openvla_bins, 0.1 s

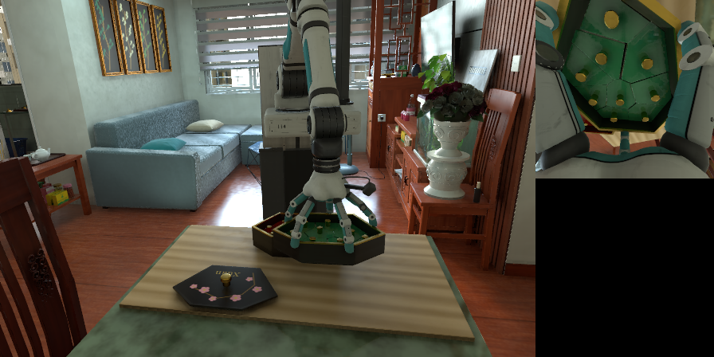R 138 122 836, 5 95 30, -100 6 -4, 158, tips 0 -110 132, 93 -28 141, 61 82 138, -60 83 138, -84 -28 146. Base. Camera 514, -5 -95 -31

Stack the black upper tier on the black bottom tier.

122 123 144 129 129 128 255 128 128 128 128 128 128 128 128 128 128 128 128 128 128 128 128 128 128
